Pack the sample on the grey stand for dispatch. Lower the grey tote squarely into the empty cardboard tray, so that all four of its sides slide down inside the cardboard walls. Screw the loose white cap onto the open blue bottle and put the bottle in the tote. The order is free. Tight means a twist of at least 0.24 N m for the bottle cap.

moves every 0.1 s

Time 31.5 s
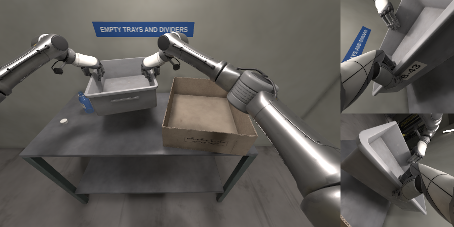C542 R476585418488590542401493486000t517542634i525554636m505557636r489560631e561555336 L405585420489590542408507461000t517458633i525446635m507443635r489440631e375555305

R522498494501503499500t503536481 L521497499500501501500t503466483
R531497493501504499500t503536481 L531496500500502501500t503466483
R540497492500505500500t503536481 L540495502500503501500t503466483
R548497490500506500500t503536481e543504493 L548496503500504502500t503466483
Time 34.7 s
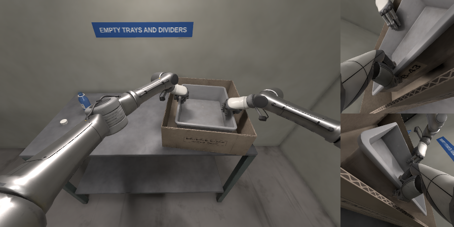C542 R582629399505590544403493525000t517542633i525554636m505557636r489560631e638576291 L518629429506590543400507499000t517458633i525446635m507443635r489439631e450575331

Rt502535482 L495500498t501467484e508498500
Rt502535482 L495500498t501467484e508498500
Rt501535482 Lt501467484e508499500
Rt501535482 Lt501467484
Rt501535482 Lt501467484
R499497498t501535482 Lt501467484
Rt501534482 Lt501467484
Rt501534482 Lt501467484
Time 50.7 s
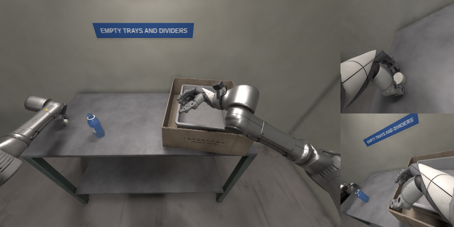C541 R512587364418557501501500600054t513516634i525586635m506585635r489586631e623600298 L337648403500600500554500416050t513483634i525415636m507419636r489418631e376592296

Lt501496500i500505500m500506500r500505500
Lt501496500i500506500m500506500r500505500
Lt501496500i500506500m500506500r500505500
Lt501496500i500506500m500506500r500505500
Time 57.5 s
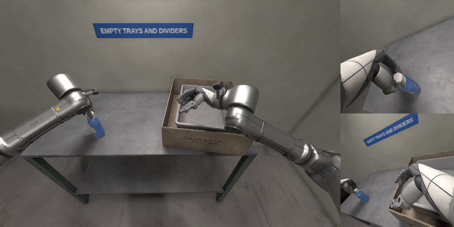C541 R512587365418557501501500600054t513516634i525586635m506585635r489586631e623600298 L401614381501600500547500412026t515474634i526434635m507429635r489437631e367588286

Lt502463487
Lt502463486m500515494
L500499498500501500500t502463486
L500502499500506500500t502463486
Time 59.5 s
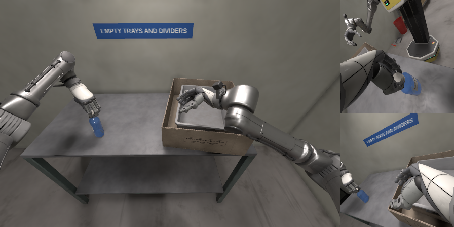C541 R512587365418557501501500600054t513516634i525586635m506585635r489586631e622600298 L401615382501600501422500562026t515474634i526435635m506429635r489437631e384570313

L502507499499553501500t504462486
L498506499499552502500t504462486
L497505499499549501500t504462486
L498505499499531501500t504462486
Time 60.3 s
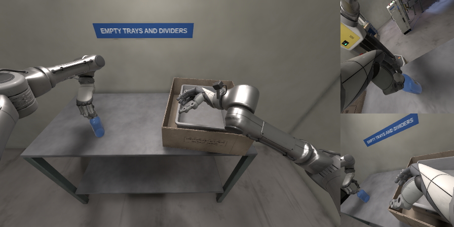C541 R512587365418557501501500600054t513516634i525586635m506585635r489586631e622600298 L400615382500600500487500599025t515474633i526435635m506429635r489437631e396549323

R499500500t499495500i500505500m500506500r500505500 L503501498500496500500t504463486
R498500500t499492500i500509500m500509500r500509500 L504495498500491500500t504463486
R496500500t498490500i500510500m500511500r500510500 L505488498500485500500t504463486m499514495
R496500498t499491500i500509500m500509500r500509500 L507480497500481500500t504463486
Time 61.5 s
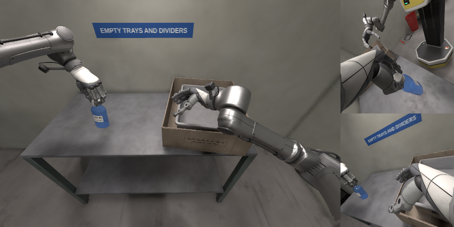C542 R507588364418557501501500600081t511503634i525599635m506600635r489600631e618602301 L415593378499600499407499537025t515473634i527435635m506428636r488439631e378532307

R495500499 L522488493501465499500t504463486e479485473
R495499499 L523488492501466499500t504463486e482484474
R494498499 L524487492501466499500t504463486m500516494r500501499e485482474
R494499499 L524487491501466499500t504463486e489481476
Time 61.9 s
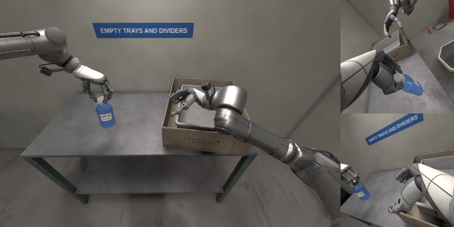C541 R504588365418557501501500600081t511503634i525599635m506600635r489600631e615602302 L426588375499600499402499480025t515473634i527436635m506428636r489438631e370524295

R495500499 L524487492501466499500t504463486r500502499e492479478
R495500499 L523486493501465500500t504463486r500504499e496477481
R495500499 L523486493501465500500t504463486r500503499e501476485
R495500499 L524487493501466500500t504463486
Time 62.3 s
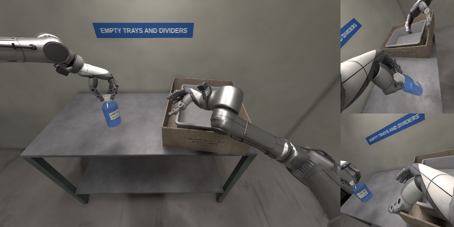C541 R501588365418557501501500600081t511503634i525599635m506600635r489600631e613603304 L435582373499600498425498434025t515473634i527436635m506428636r489439631e369514287

R495499499 L525486492502466500500t504463486r500501500
R495498500 L526486492502466500500t504463486
R494498499 L525486492501466499500t504463486
R494499499 L524486494501466499500t504463486r500500499
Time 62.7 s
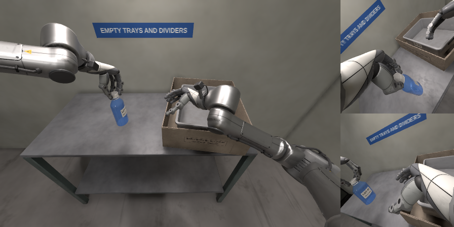C541 R498588365418557501501500600081t511503634i525599635m506600635r489600631e611604306 L446576370500600499467499406025t515473634i527436635m506428636r489438631e372507286

R494500499 L524486494501466500500t504464486m500516493e523485519
R495500498 L523486494501466501500t504464486r500501500e530481522
R495500498 L523487493500466501500t504464486r500503499e536479524
R495499499 L523488493500466501500t504463486e541478525
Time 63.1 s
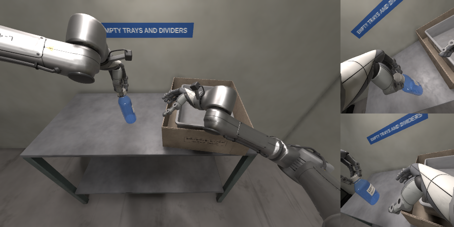C541 R496588365418557501501500600081t511503634i525599635m506600635r489600631e608605307 L455571368501600500518499402025t515473634i527436635m506428635r489439631e383500294

R494499499 L524488493500466501500t504463486r500501500e547477525
R494500499 L526488494500466501500t504463486r500501500e553478524
R494499499 L530489495500466501500t504463486e560479523
R495499499 L534490495499466501500t504463486r501500500
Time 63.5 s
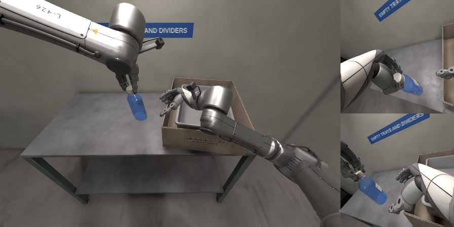C541 R493588365418557501501500600081t511503634i525599635m506600635r489600631e606605308 L465567366501600501559500419025t515473634i527436635m506428635r488439631e404490303

R495499499 L539492495499467501500t504463486
R495499499 L542494494499469501500t504463486
R495499499 L540496494499474501500t504463486r500501500
R496499499 L535497495499479501500t504463486
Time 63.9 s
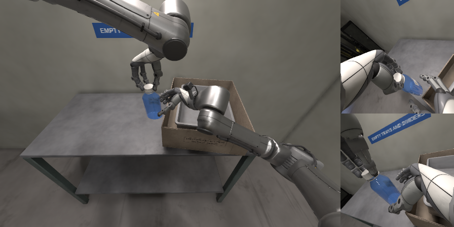C541 R491588365418557501501500600081t511503634i525599635m506600635r489600631e603605309 L483565364500600500590500456025t515473634i527436635m506428635r489438632e430486310

R497500499 L526499497500484500500t504463486
R497500499 L517499498500489500500t504463486r499500500
L508499499t504463486
Lt504464486
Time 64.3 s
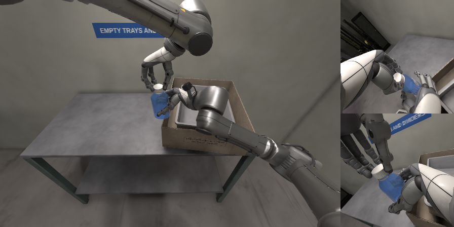C541 R490588365418557501501500600081t511503634i525599635m506600635r489600631e602606309 L490565364500600500595500469025t515473634i527436635m506428635r488438632e442487313

Lt504464486r501500500
Lt504464486
Lt504464486
Lt504464486
L498499499t504464486
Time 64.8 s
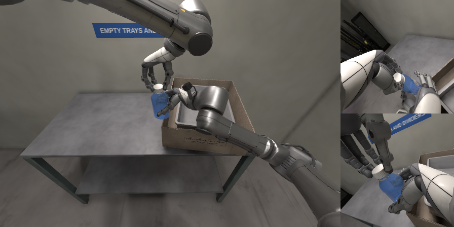C541 R490588365418557501501500600081t511503634i525599635m506600635r489600631e602606309 L490565364500600500595500469025t515473633i527436635m506428635r489438632e442487313

R498499498 L497500499t504464486
Lt504464486
Lt504464486
Lt504464486
R500499499 Lt504464486m500517493
Rt500503500i500497500m500496500r500496500 Lt504464486
Rt501504500i500495500m500495500r500495500 Lt504464486
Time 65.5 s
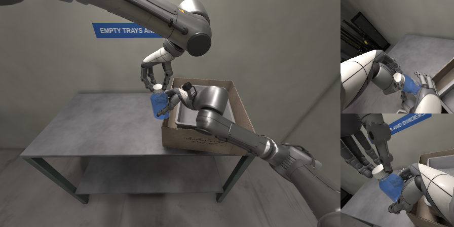C541 R490588365418557501501500600080t511503634i525599635m506599635r489599631e602606309 L490565364500600500595500469025t515473634i527436635m507428635r489438632e441487313

Ri500495500m500495500r500495500 Lt504464486
Rt501504500i500495500m500495500r500495500 Lt504464486
Rt501504500i500495500m500495500r500495500 Lt504464486
Rt501504500i500495500m500495500r500495500 L499499499500499500500t504464486
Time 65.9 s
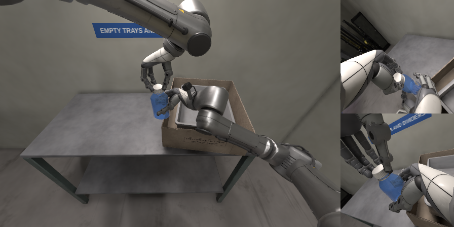C541 R490588365418557501501500600068t512508634i525592635m506592635r489592631e602606309 L490565364500600500595500469025t515473634i527436635m507428635r489438632e441487313

Rt501504500i500495500m500495500r500495500 Lt504464486
Rt501504500i500495500m500495500r500495500 Lt505464486
Rt501504500i500495500m500495500r500495500 Lt505464486
Rt501504500i500495500m500495500r500495500 Lt505464486i495520491
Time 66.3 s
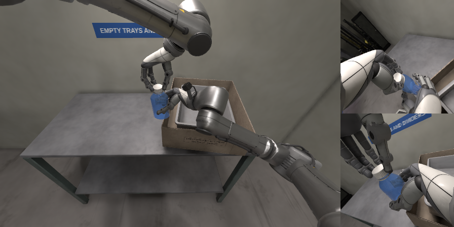C541 R490588365418557501501500600057t512513634i525586635m506586635r489586631e602606309 L490565364500600500595500470025t515473634i527436635m507428635r489438632e441488313

Rt501504500i500495500m500495500r500495500 Lt505464486
Rt501504500i500495500m500495500r500495500 Lt505464486
Rt501504500i500495500m500495500r500495500 Lt505464486
Rt500499500i500495500m500499500r500495500 Lt505464486
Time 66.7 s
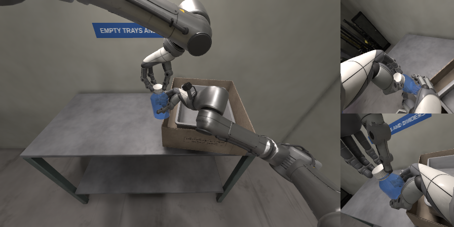C541 R490588365418557501501500600048t513516634i525580635m506581635r489580631e602606309 L490565364500600500595500470025t515473634i528436635m507428635r489438632e441488313

Ri500495500m500501500r500495500 Lt505464486i494520491
Ri500495500r500501500 Lt505464486
Rt500501500i500495500 Lt505464486
Rt501508499i500497499m500498499r500498500 Lt505463486
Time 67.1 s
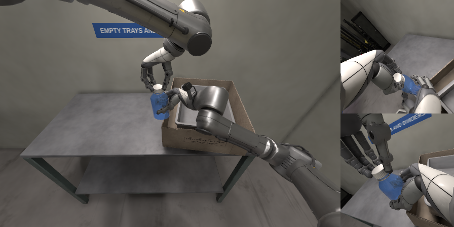C541 R490588365418557501501500600049t513514634i525575636m506582635r489580632e602606309 L490565364500600500595500470025t515473634i525435635m507429635r489438632e441488313

Rt502524496i499489497m500493498r500497499 Lt505463486
Rt504538491i498481494m500489497r500495499 Lt505463486
Rt504541489i497478493m500489498r500494498 L499499498500510500500t505463486e495498498
Rt504541488i497476492m500488497r500494499 L499499498500528500500t505463486
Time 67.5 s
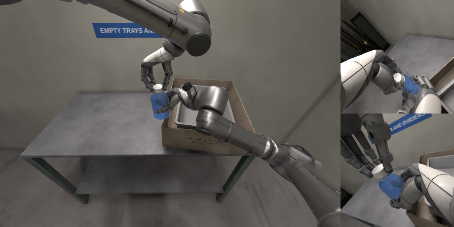C541 R490588365418557501501500600043t513518634i525575635m506579635r489579631e602606309 L490565364500600500595500468025t515473634i525435635m507429635r489438632e440487312

Rt504541488 L499499498500540500500t505463486
R498499499500499500500t504541488 L498499498500544499500t505463486i497520491
Rt504541487 L497499499500539499500t505463486
Rt504541487 L498499499500530499500t505463486e469506497
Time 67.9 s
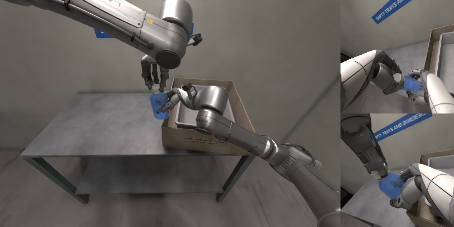C541 R490588365418557500500500600043t513518634i525575635m506578635r489578631e603606309 L490565364500600499558500418026t515474634i524435635m507429635r489437632e425488311

Rt504541488 L499500498500524500500t505463486e475505497
Rt503540488 L500499498500522500500t505463486e476507498
Rt503540488 L500499499500522499500t505463486e476509498
Rt503540488 L499499500500522499500t505463487
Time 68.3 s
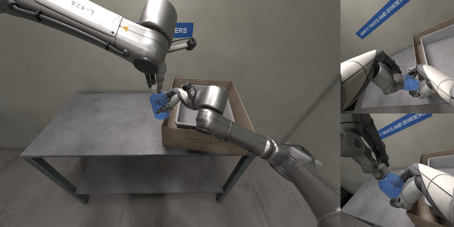C541 R490588365418557500500501600043t513518634i525575635m506578635r489578631e602605310 L490565364500600500527500404026t515474634i524435635m507429635r489437632e415490309

Rt503540488 L498499499500522499500t505463487i498520492
Rt503540488 L499499499500522499500t505463486
Rt503540488 L499499499500522500500t505462486i498519492
Rt503540488i498475492 L499498499500521500500t505462486
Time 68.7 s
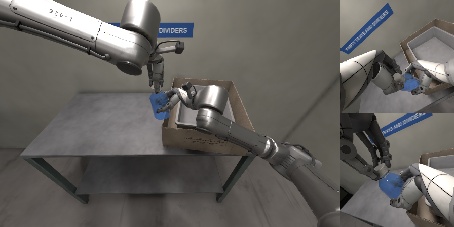C541 R490588365418557500500501600043t513518634i524575636m506578635r488578631e602605310 L490565364500600500495500400025t514474634i526436634m507429635r489437632e406494308

Rt503540488 L500498499499521500500t505462486
Rt503540488 L499499499499522499500t505462486e484508496
Rt503540488 L499499499500522499500t505462486
Rt503540488 L499498499500522500500t505462486
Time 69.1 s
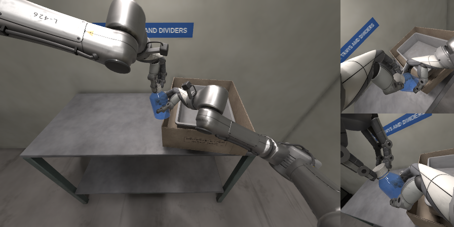C541 R490588365418557500501501600043t513518634i524576636m506578635r488578631e602605310 L490565364500600500465500406025t514474634i526436634m507429635r489438632e399497306

Rt502540488 L499498500499519500500t505462486
R500499499500500500500t502540488 L500499499500499500500t505462486
Rt502540488 Lt505462486
Rt502540488 L501499498t505462486i496518493
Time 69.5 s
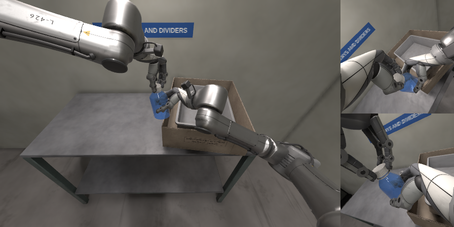C541 R490588365418557500502503600043t513518634i524575636m506578635r489578631e602605310 L490565364500600501459501409025t514474634i526436634m507429635r489437632e397498306

Rt502540488 Lt505462486
Rt502540488 Lt505462486
Rt501536490i498477493m500489497 Lt505462486
R501499499t500517497i499489498m500495499r500498500 Lt505462486
R502498499t500499500i500501500m499500500r500501500 Lt505462486r499501499
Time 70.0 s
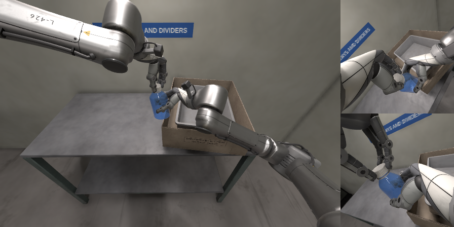C541 R490588365418557500501502600043t513518634i524576636m507579635r489578631e602605310 L490565364500600501459501409026t514474634i524436635m507429635r489437632e397499306

Rm500501500 Lt505462486
Rr500501500 Lt505462486
Rt500501500i500501500m501501500r500501500 Lt504462486r500503499
R501499499t500500499i500502500m500502500r500503500 Lt504462486
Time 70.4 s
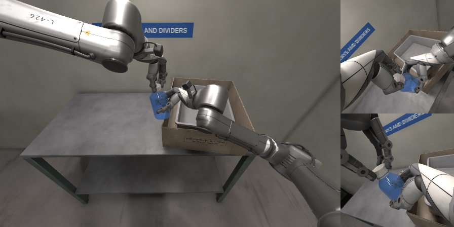C541 R490588365418557500501502600048t513515634i524577636m507580635r488579631e602605310 L490565364500600501459501409026t515474634i524436635m507429635r488438631e397499306

R508500498t500497500i500507500m500506500r500506500 Lt504462486
R517500498t499496500i500510500m500509500r500509500 Lt504462486m499516493r500501500
R528498498t499494500i500511499m500511500r500510500 L504499501t504462486
R538496498t499493500i500511499m500511500r500511500 L510499505t504462486
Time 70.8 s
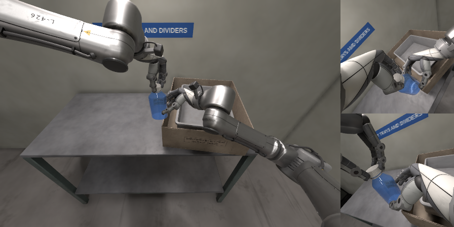C541 R497588365418557500501501600061t512511634i525587636m507589635r488588631e609604306 L490565365500600500458500409025t515474634i524436635m505429635r488438631e398499306

R545497500499503499500t499492500i500511500m500511500r500511500 L517499510t504463486r501500500
R548497501499506498500t499491500i500511500m500511500r500511500e536486478 L524500515t504463486
R550498502498510497500t499491500i500510500m500511500r500510500 L530500520t504463486
R551498503497514496500m500506500 L536500524t503463486r500502499e540503520
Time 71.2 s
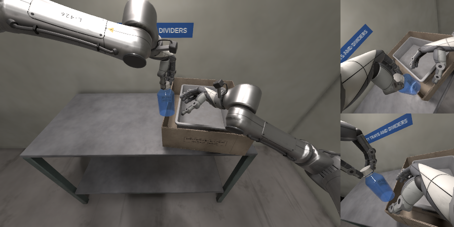C541 R518587366419559507510503599085t510500634i525601636m507603635r488602632e624599296 L500565372500600500458500409025t515474634i524436635m505429635r489438631e408499313

R550498504497517495500m500502500 L540501528t503463486e545505521
R548498504496520494500 L542501530t503463486e548510521
R547498504496523493500 L543503530t503463486e549513520
R547497503496523493500 L543505529t503463486e550516518
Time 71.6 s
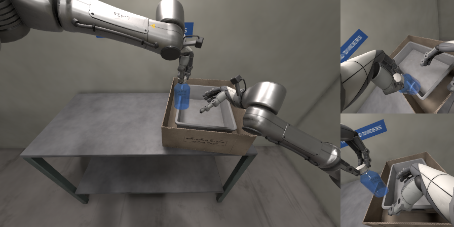C541 R540587369429566526539506592091t510497634i525604635m507605635r488605631e632594290 L518566385499600499458499409025t515474634i524436635m505429635r488438631e428502321

R547497502495523493500 L540511526501500499500t503463486e548520516
R546497502495523493500 L537520524t503463486e545525514
R545496503496523493500 L529532519t503463486e537529513
R544496504496523492500 L521541513t503463486e527531512
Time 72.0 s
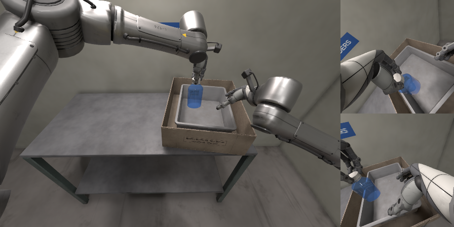C541 R561586371447574542568507573091t510497634i525604635m507605635r488605631e637588287 L534575395499600499458498409025t515474634i524436635m505429635r488438631e446511327

R545496505495523492500 L511545507t502463486e517531511
R547496506495523493500 L503543503t502463486e508528509
R544496506496521494500 L499540500t502463486e504526508
R538497505496518494500 L499537498500500500500t502463486e503524507
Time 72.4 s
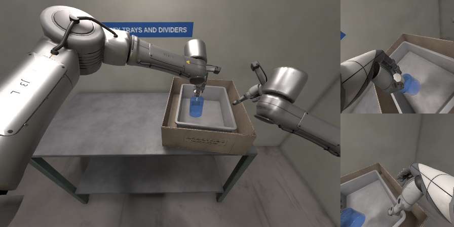C542 R582585374470581551588504547091t510497634i525604635m507605635r488605631e639582288 L537594398500600499458499409025t515474634i524436635m505429635r488438631e451522330

R529498503497515495500e501486504 L499532498t502463486e503522506
R521498503498511496500e504482502 L499527499t502463486e503519505
R512499501499506497500e503486501 L498522499t502463486e502517503
R504498500e501494502 L497518499t502463486e502515503
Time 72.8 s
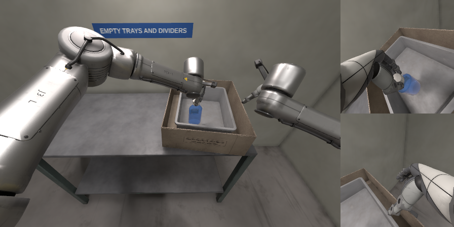C542 R592586376482583552595500533091t510497634i525604635m507605635r488605631e640576288 L537606398499600499458499409025t515474634i524436635m505429635r488438631e451530332

R500499499500501500500e499500502 L498513499t501463486r500501500e502512502
L499509498t501463486e502509501
L500505498t501463486e502507501
L499502498t501463486e502505501
